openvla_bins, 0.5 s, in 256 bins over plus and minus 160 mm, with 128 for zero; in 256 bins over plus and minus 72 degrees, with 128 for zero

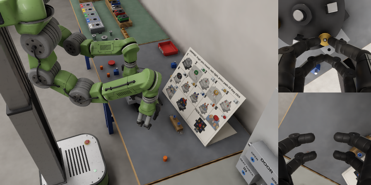R 43 133 1135, 1 72 70, 48 -61 63, 29, tips 18 -23 130, 18 23 131, -18 23 131, -18 -23 130. L -36 -28 1325, 3 72 69, -40 65 -65, 11, tips 20 12 144, 18 -15 145, -18 -5 145, -18 4 145. Base. Camera 1012, -1 -72 -70

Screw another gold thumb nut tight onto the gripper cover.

129 128 128 128 128 128 59 128 128 128 128 128 128 128 128 128 128 128 128 130 117 120 128 125 126 0 129 141 135 128 109 139 128 106 141 128 152 142 128 128 128
